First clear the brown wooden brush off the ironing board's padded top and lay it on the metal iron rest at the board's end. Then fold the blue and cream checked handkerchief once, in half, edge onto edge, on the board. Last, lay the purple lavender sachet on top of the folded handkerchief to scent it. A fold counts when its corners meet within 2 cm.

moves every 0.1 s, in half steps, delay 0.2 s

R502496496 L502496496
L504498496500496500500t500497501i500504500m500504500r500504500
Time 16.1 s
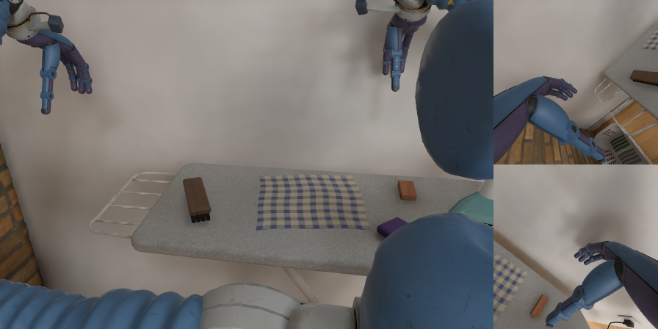C527 R577563479500600500521500598116t515473639i523611642m506611642r489611637e677552402 L407563459500600500479500402116t515527639i523389642m506389642r489389637e371592352

L508502497502492498500t500494502i500507500m500507500r500507500
L516508497504482498500t500491502i500510500m500510500r500510500
L524514498506472496500t500490501i500511500m500511500r500511500
L532518499506466494500t500491503i500511500m500511500r500511500
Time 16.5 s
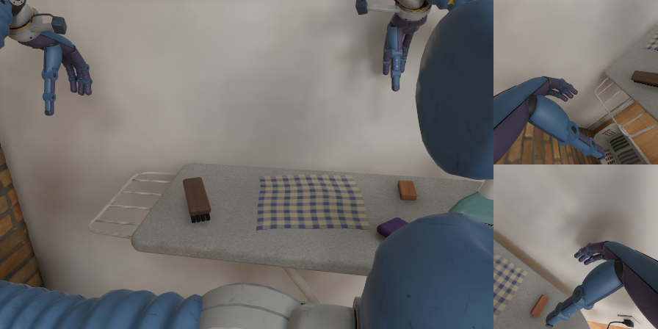C527 R577563479500600500521500598116t515473639i523611642m506611642r489611637e677552402 L408564459501600501486501401110t515521641i523396642m506396642r489395637e371594353

L534522497506464494500t500491501i500511500m500511500r500511500
L534522497506464494500t500490502i500502500m500502500
L534522497506462494500t500487503i500506500m500503500r500506500
L534524497506462494500t500505500i500502500m500502500r500501500
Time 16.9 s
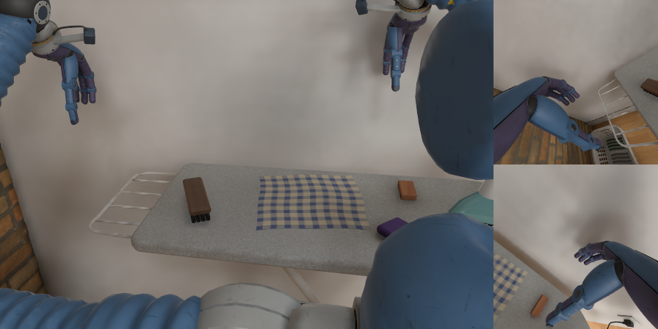C527 R577563479500600500521500598116t515473639i523611642m506611642r489611637e677552402 L415569460504600507511506401085t515508643i523409642m506408642r490409637e372600353

L536524497506462494500t500507499i500505500m500505500r500502500
L536522497506462494500t500506498m500504500
L534520497506462496500t500495498
L534522497506464494500
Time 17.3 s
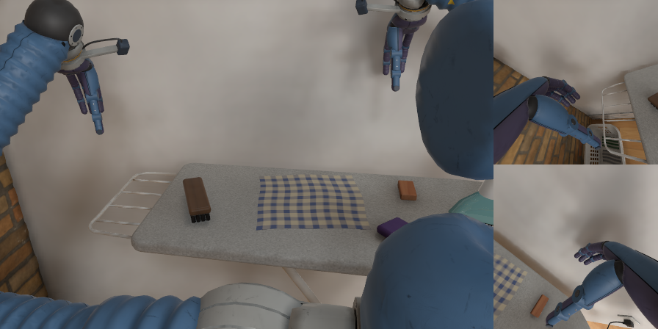C527 R577563479500600500521500598116t515473639i523611642m506611642r489611637e677552402 L422575460506599513539509408085t515512643i523412642m506412642r490411637e372601353

L534522497506464494500t500495499
L534522497506462494500
L534522499506462494500i500502500m500501500
L536524499506462494500t500486503i499510499m500506499
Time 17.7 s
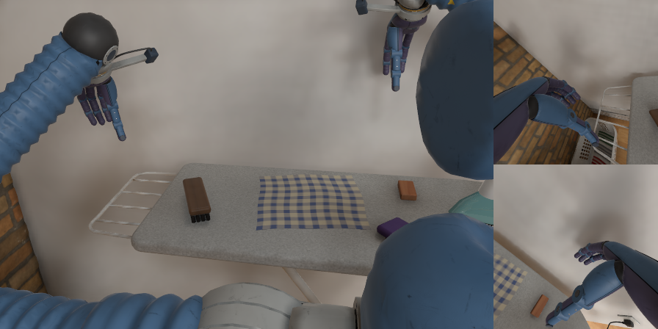C527 R577563479500600500521500598116t515473639i523611642m506611642r489611637e677552402 L429580461505598519562512423078t515506642i523413642m506413642r490412637e372595353

L536522497506462494500t500500499i501500500m500501500
L536522497506462494500t500498500i500501500m500501500
L536522497506462494500t500506498i500494500m500497500
L534522497506462494500m500498500e515394509
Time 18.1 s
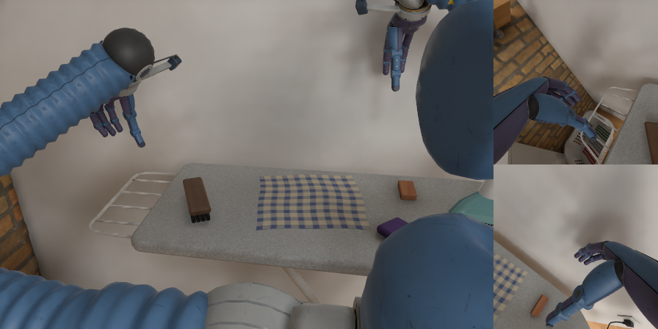C527 R577563479500600500521500598116t515473639i523611642m506611642r489611637e677552402 L435585461503597524580512441069t515501643i523417642m506416642r490412637e371584352

L534520497508462495500e523400518
L536522499506464494500e530402526
L536522499506464494500e538396531
L536522499506462494500e550384534
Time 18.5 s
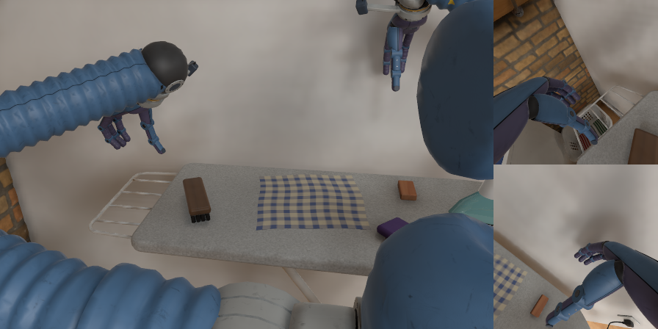C527 R577563479500600500521500598116t515473639i523611642m506611642r489611637e676552402 L442591462499595530594511468075t515504642i523413642m506413642r490412637e376556355

L536520497506462494500e562370533
L536522497506462494500e565388539
L536520497506462494500e558424549
R500498498 L538526499506464494500e558442555
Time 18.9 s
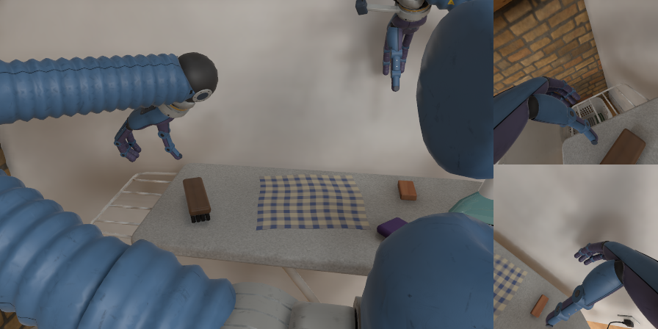C527 R577563479500600500521500598116t515473639i523611642m506611642r489611637e677552402 L450597462494594534600508496075t515504642i523413642m506413642r490412637e387532361

L540528499504468494500e568436553
L548534500504474494500e570442556
L556542500502484496500
L552542500
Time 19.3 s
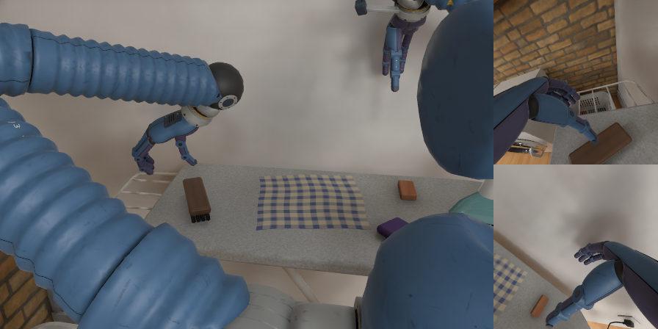C527 R577564479500600500521500598116t515473639i523611642m506611642r489611637e676552402 L458604463489593536598504519075t515504642i523413642m506413642r490412637e400519372

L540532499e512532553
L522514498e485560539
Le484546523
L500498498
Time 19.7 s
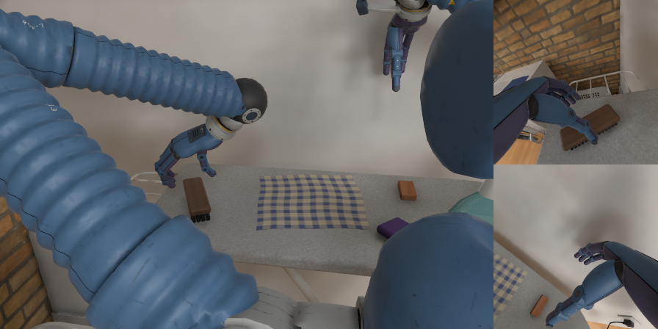C527 R577563479500600500521500598116t515473639i523611642m506611642r489611637e676552402 L466611463488593535597504522075t515504642i523413642m506413642r490412637e403522382

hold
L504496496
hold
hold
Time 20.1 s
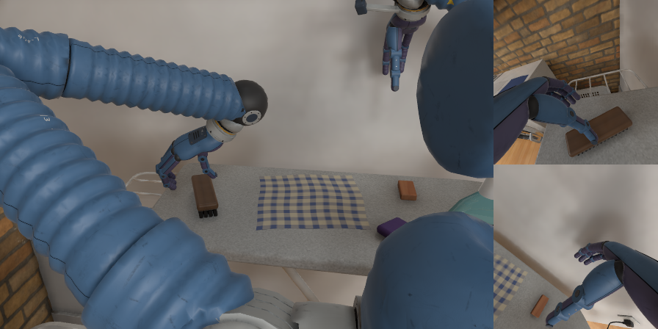C527 R577563479500600500521500598116t515473639i523611642m506611642r489611637e676552402 L466611463489593535597503522075t515504642i523413642m506413642r490412637e402524382

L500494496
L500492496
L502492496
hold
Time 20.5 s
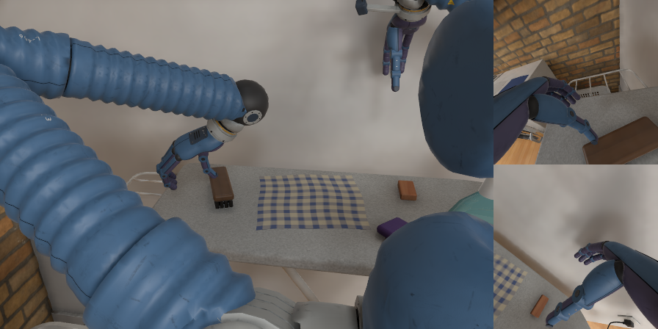C527 R577563479500600500521500598116t515473639i523611642m506611642r489611637e676552402 L466611463489593535597503522075t515504642i523413642m506413642r490412637e402524382

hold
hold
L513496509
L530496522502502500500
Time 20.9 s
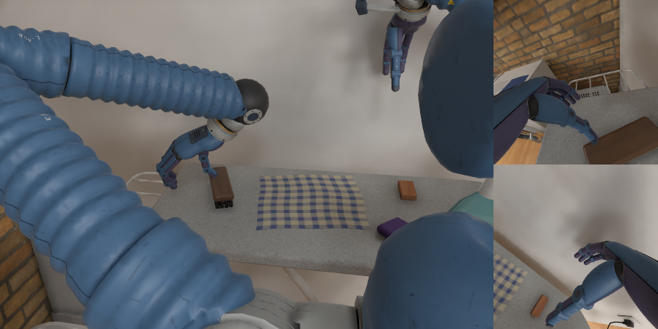C527 R577563479500600500521500598116t515473639i523611642m506611642r489611637e676552402 L466611463489593535598504522075t515504642i523413642m506413642r490412637e402524382

L553496542500506500500
L566496553500508500500
L558496549500506500500
L540496531
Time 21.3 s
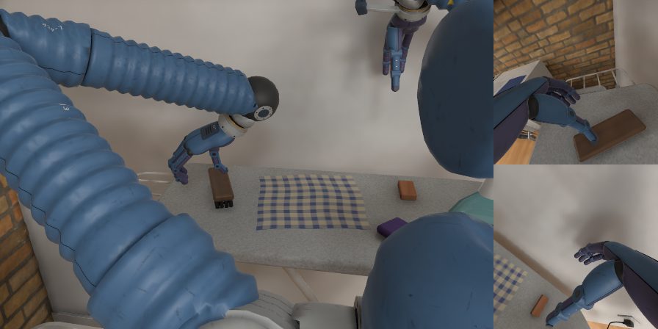C527 R577563479500600500521500598116t515473639i523611642m506611642r489611637e676552402 L475611471490593535598504519076t515504642i523413642m506413642r490412637e413519390

L519494514502502500500
hold
hold
hold
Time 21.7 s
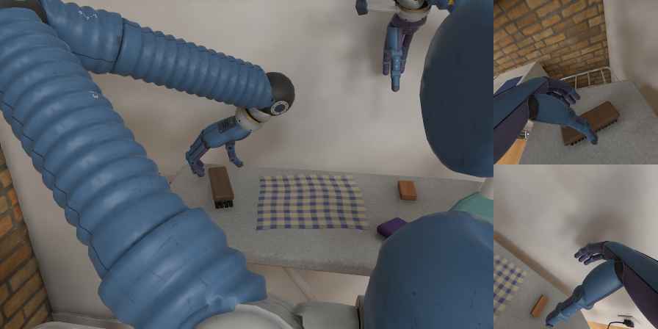C527 R577563479500600500521500598116t515473639i523611642m506611642r489611637e676552402 L480611476490593536598504517076t515504642i523413642m506413642r490412637e418517395

hold
L502510498t500497500i500504500m500503500r500503500
L504526498500502500500t500496501i500502500m500501500r500505500e496530520
L504538498t500484504i500509500m500505500r500505500e471584536
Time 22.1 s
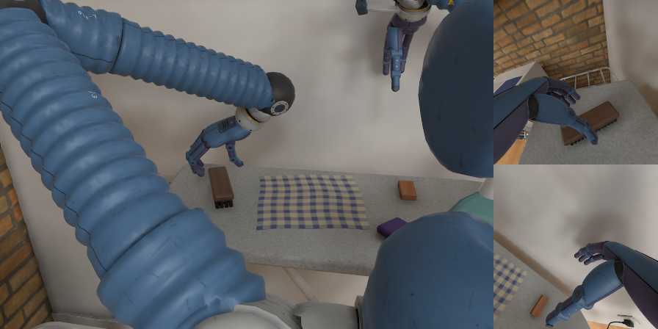C527 R577563479500600500521500598116t515473639i523611642m506611642r489611637e676552402 L481611476490593536598504517074t515503642i523414642m506414642r490412637e418517395

L502542498t500499500i500502500m500502500r500501500e449624540
L498536500t500493501i500504500m500503500r500501500e457616535
L498528498t500506498i500498500e474584524
L502514496e487552515
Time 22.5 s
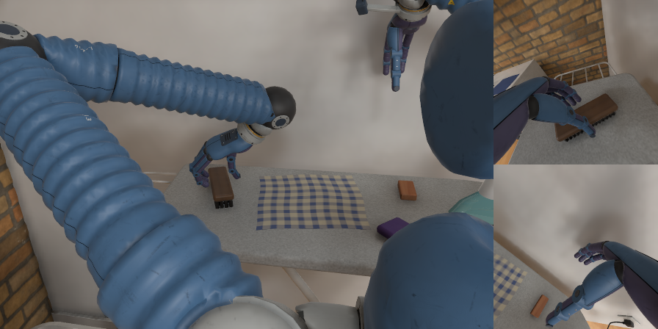C527 R576564479500600500521500598116t515473639i523611642m506611642r489611637e676552403 L481620476490593536599504516063t515496644i523419642m506417642r490416637e410537401

hold
L502498498
hold
hold
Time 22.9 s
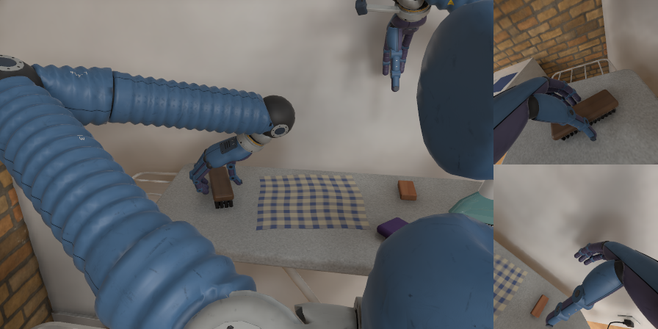C527 R577563479500600500521500598116t515473639i523611642m506611642r489611637e676552402 L481622476490593536599504516065t515499643i523418642m506418642r490417637e408543402

Lt500498500i500501500m500502500r500502500
Lt500495500i500505500m500505500r500505500
Lt500492501i500508500m500508500r500508500
Lt499490501i500511500m500510500r500510500
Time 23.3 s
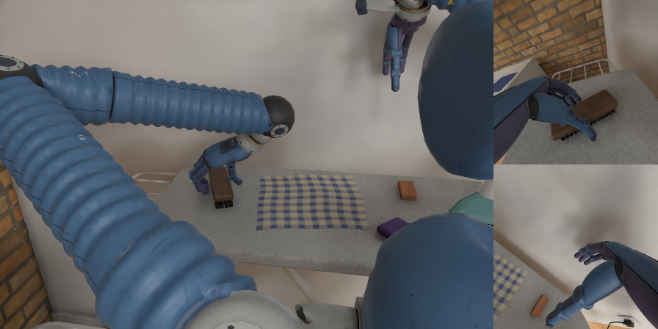C527 R577563479500600500521500598116t515473639i523611642m506611642r489611637e676552402 L481623476491593536599504516061t515496643i523419642m506420642r490419637e408543402

Lt499500500i500511500m500511500r500511500
Lt500492501i500502499m500501499r500501500
Lt501474502i499509497m500503498r500503499
Lt502455500i498515495m500506497
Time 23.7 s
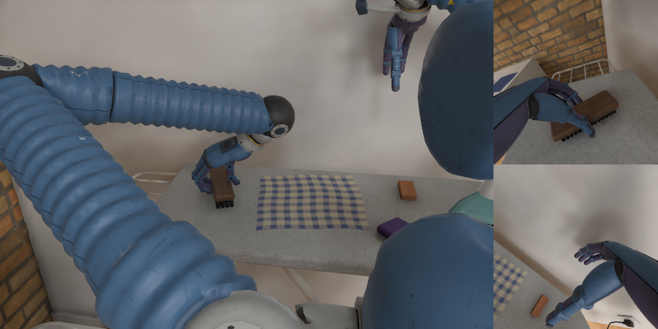C527 R577563479500600500521500598116t515473639i523611642m506611642r489611637e676552402 L481623476490593536599504516052t515495644i523427643m506428643r490428638e408543402

Lt502454498i498520494m500511496r500506498
Lt501456498i498524494m500514496
Li499525493
hold
Lm500515495
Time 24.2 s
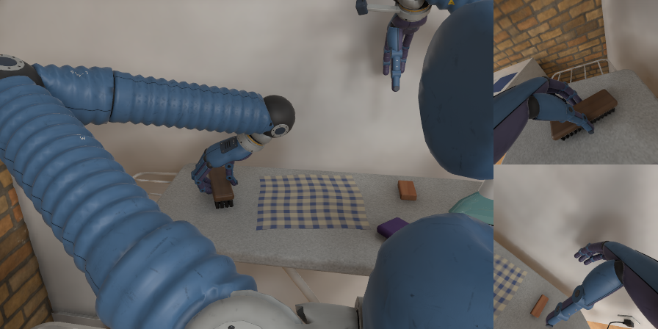C527 R577563479500600500521500598116t515473639i523611642m506611642r489611637e676552402 L481622476490593536599504516047t516486645i522424642m506424642r489424638e408543402

hold
L500492498
L496480498e502488496
L484466499500502500500e497470482
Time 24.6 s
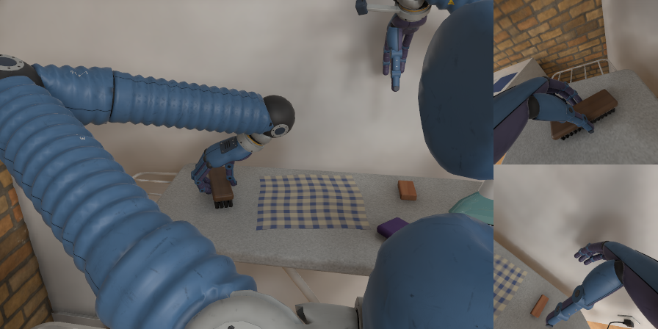C527 R577564479500600500521500598116t515473639i523611642m506611642r489611637e676552402 L481622476490593536599504516046t515486646i523424642m506424642r489424638e408543402

L468456500500506500500e489454463
L442460501500510500500e466472447
L413472503500516500500e433512431
L393488506500522500500
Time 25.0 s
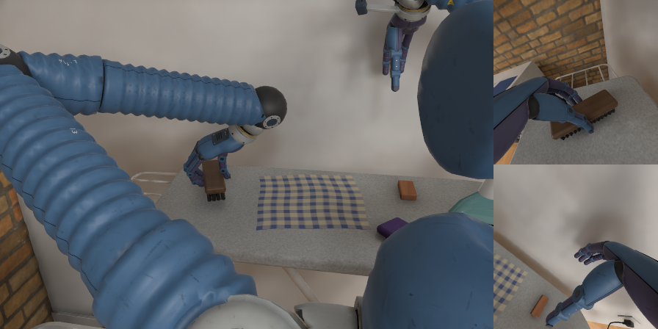C527 R577563479500600500521500598116t515473639i523611642m506611642r489611637e676552402 L474616477492593536599504513046t515486646i523424642m506424642r489424638e404536394

L385496507502524500500
L385496509502524500500
L385494507502524502500
L391498506502522502500
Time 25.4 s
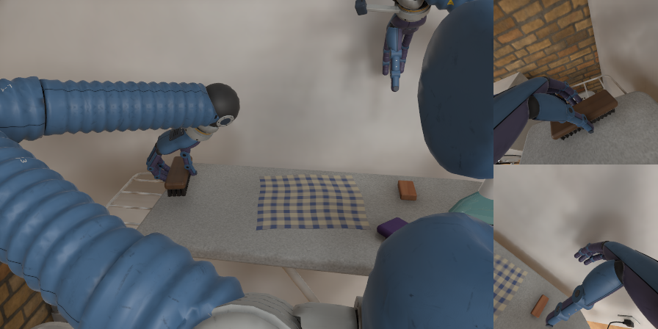C527 R576564479500600500521500598116t515473639i523611642m506611642r489611637e676552402 L451615479499593537600503496046t515486646i523424642m506424642r489424638e386550375

L403506506502520502500
L423522506500514500500t502460497
L448538502500508500500
L472544500
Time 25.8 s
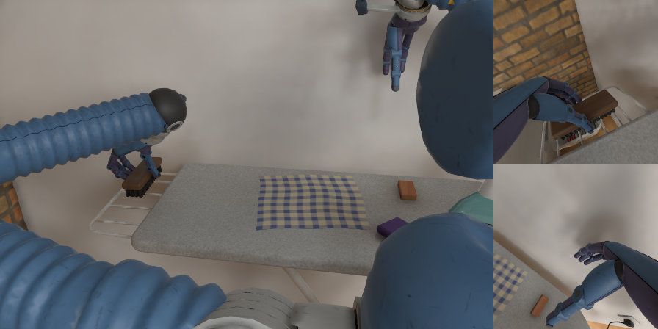C527 R577563479500600500521500598116t515473639i523611642m506611642r489611637e677552402 L431617480504593536598503481046t515486646i523424642m506424642r489424638e375571360

L488540499
L496530498
L498516496
L500504496
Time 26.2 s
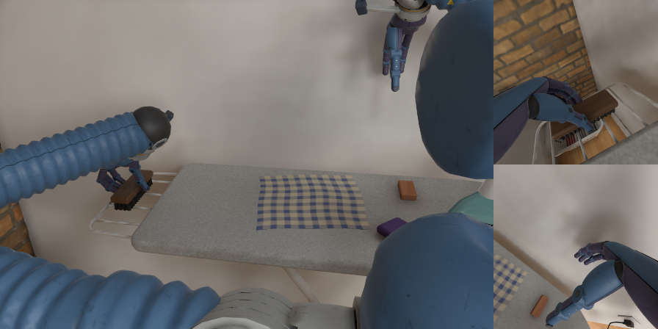C527 R577563479500600500521500598116t515473639i523611642m506611642r489611637e677552402 L427626480505593536598503480046t515486646i523424642m506424642r489424638e373577358

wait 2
L500500498t502470499i498519496m499511497r500506499
Lt501490500i499506499m500504499r500502500
Lt500501500i500499500m500499500r500499500
hold
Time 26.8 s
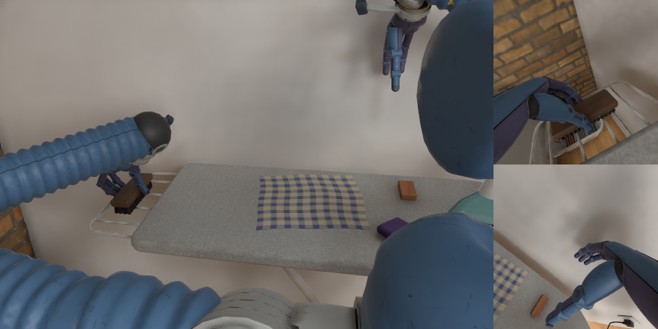C527 R577563479500600500521500598116t515473639i523611642m506611642r489611637e676552402 L426627480504593537598503480047t515486646i523424642m506424642r489424638e373578357

Lt500499501i500499500m500499500r500499500
Lt500499500i500499500m500499500r500499500
Lt500501500i500497500m500497500r500497500
Lt499506499i500495500m500495500r500495500
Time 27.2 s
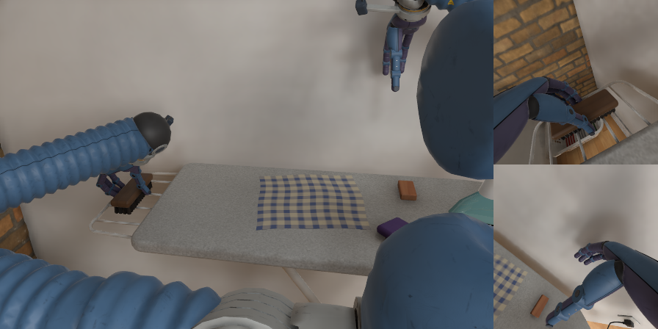C527 R577564479500600500521500598116t515473639i523611642m506611642r489611637e676552402 L426628480504593537598503480053t516490646i523422642m506422642r489422638e373578357

Lt499508498i500496500m500497500r500496500
Lt499508498i500499500r500498500
Lt500504498
Lt500501499m500501500
hold
